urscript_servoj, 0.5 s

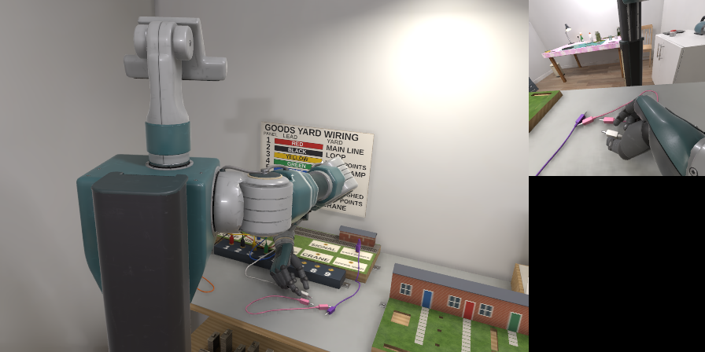R joints 83 30 -130 68 -55 100 79, 399 -266 23, -41 -58 -71, -82 57 0, 12, tips 15 27 124, 15 66 126, 6 43 74, -10 40 66, -21 39 59. Torso joints 729. Camera -616 -199 675, 95 4 -30, 5 -100 2
servoj([1.4570, 0.5286, -2.2662, 1.1856, -0.9668, 1.7465, 1.3704])
rq_move(223)
set_thumb([0.015, 0.027, 0.124])
set_index([0.015, 0.066, 0.126])
set_middle([0.006, 0.043, 0.074])
set_ring([-0.010, 0.040, 0.066])
set_little([-0.021, 0.039, 0.059])
set_torso([0.729])

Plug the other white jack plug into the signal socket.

servoj([1.4400, 0.5252, -2.2673, 1.1717, -0.9726, 1.7361, 1.3628])
set_thumb([0.015, 0.027, 0.125])
